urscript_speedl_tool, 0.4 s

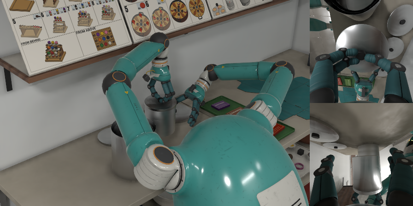R 111 1004 1779, -61 57 -55, 68 1 -74, 126, tips 0 -75 145, 12 74 147, -12 74 147. L 36 889 1687, 5 100 -5, -67 7 74, 11, tips 0 15 130, 12 -15 132, -12 -11 132. Base. Camera 1110, 1 47 88, 100 -1 0

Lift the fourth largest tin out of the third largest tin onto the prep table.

speedl(in_tool([0.000, 0.000, 0.000, 0.00, 0.00, 0.00]), a=5) # right
rq_move(0) # right
set_thumb([0.000, 0.000, 0.000]) # right
set_index([0.000, 0.000, 0.000]) # right
set_middle([0.000, 0.000, 0.000]) # right
speedl(in_tool([-0.001, 0.024, 0.111, 0.00, 0.00, 0.00]), a=5) # left
rq_move(255) # left
set_thumb([0.000, 0.000, 0.000]) # left
set_index([0.000, 0.000, 0.000]) # left
set_middle([0.000, 0.000, 0.000]) # left
set_base([0.000, 0.000, 0.000])
